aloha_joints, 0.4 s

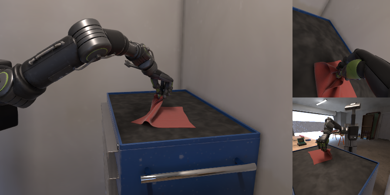R joints 149 50 21 89 -87 -45 51, 594 -325 179, 7 -3 -100, 93 -36 7, 0, tips 16 44 113, 25 56 111, 7 56 115, -11 51 111, -28 62 99. Torso joints 762. Camera -303 -831 428, 81 53 -25, 54 -84 0
[2.600, 0.869, 0.371, 1.554, -1.518, -0.791, 0.887, 0.00, 0.016, 0.044, 0.113, 0.025, 0.056, 0.111, 0.007, 0.056, 0.115, -0.011, 0.051, 0.111, -0.028, 0.062, 0.099, 0.762]

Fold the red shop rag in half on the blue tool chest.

[2.376, 0.956, 0.527, 1.317, -1.283, -0.655, 0.318, 0.00, 0.018, 0.056, 0.109, 0.024, 0.051, 0.109, 0.006, 0.051, 0.113, -0.011, 0.051, 0.111, -0.028, 0.062, 0.099, 0.762]
